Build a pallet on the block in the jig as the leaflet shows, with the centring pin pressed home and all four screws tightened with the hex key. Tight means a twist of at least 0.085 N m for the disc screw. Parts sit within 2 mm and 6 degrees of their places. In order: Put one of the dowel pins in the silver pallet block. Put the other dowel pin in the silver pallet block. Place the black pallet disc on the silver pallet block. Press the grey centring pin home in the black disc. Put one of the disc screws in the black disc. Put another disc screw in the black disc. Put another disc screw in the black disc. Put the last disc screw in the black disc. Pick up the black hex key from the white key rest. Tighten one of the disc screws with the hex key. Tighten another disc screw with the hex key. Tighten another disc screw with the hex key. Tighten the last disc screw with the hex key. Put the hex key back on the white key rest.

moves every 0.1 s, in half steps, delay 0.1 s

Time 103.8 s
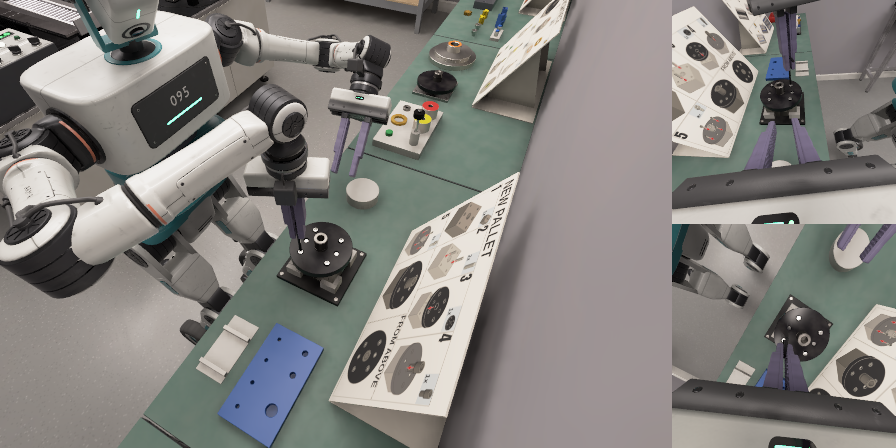C552 R483633353500600500600500504004e425578307 L505634393475562425405500532030e495624506

R499500499500392500500e501506499
R500500500500392500500
R500500500500392500500
R500500500500392500500
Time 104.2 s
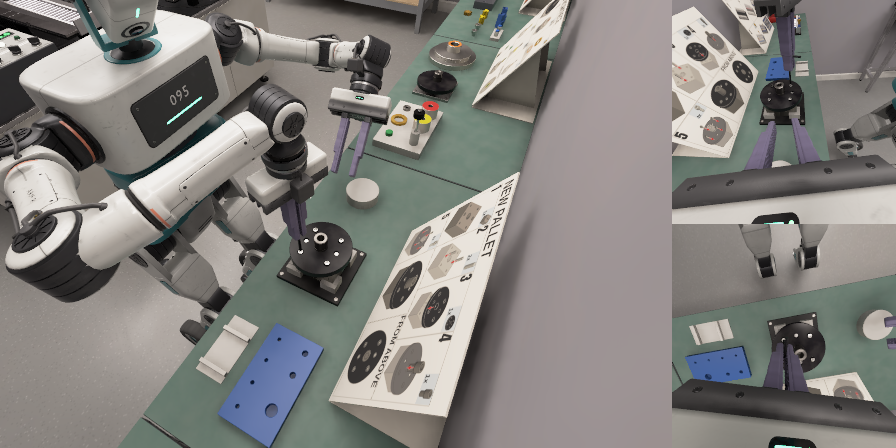C552 R482634353500600500565500576004e425580306 L505633393475562425405500532030e495624506

R500500500500392500500
R500500500500394500500
R500502500499400499500
R500508500499438499500
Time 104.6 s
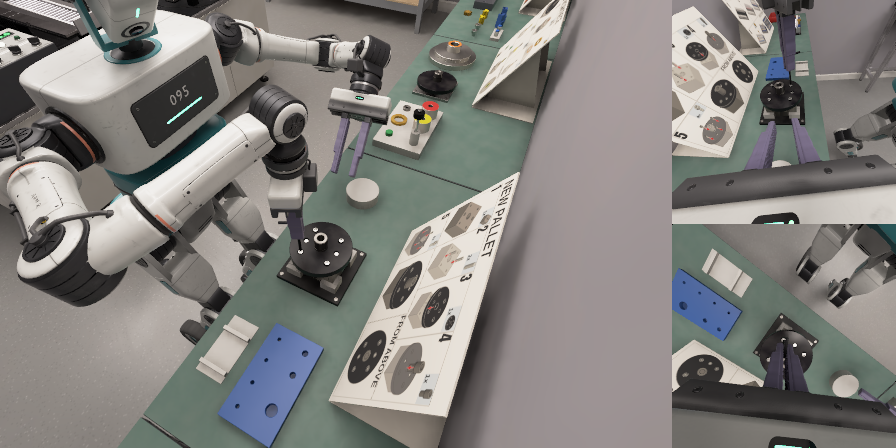C552 R482634353500600501490499600004e426583306 L505634393475562425405500532030e495624506

R500514500500478500500
R500512500
R500508500500500500500
hold
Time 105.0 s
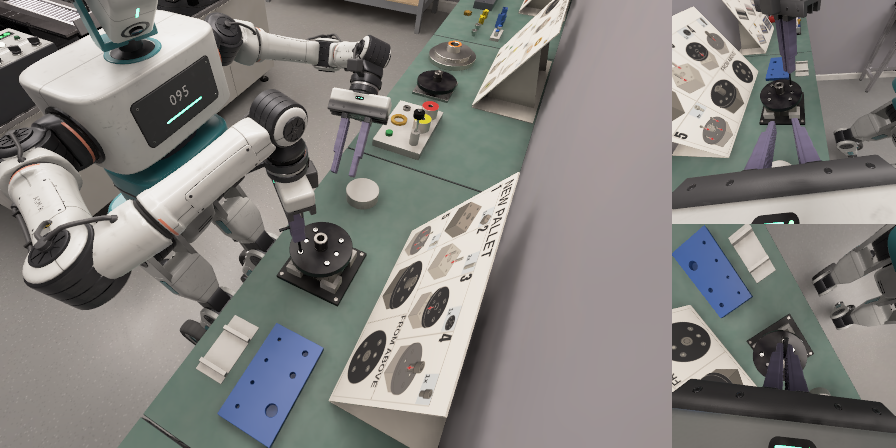C552 R482635353500600500463500593004e426585306 L505634393475562425405500532030e495624506

hold
R500504500501546501500e497490500
R500504500500594500500
R500504500500612500500
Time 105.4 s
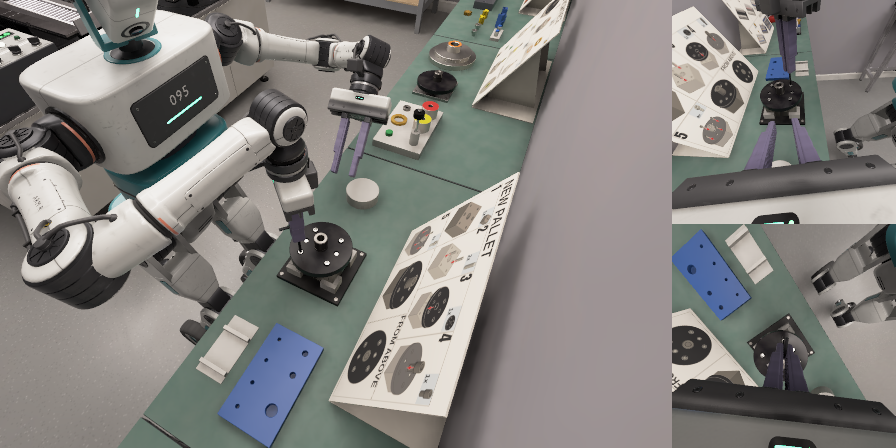C552 R482635353500600500467500594004e426584306 L505634393475562425405500532030e495624506

R500504500500612500500
R500504500501612501500
R501504501500614500500
R501504501500614500500
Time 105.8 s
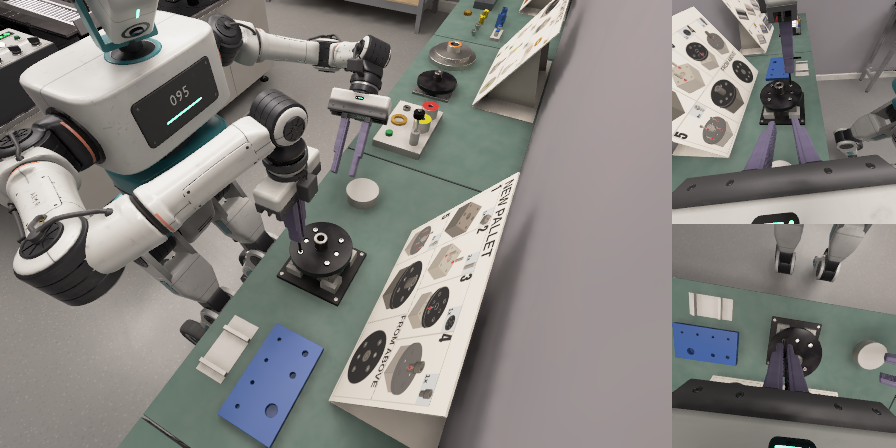C552 R482635353500600500554500584004e425582306 L505634393475562425405500532030e495624506

R500504500500612500500e497488500
R500504500501612499500
R500504500501614499500
R501504501500614500500
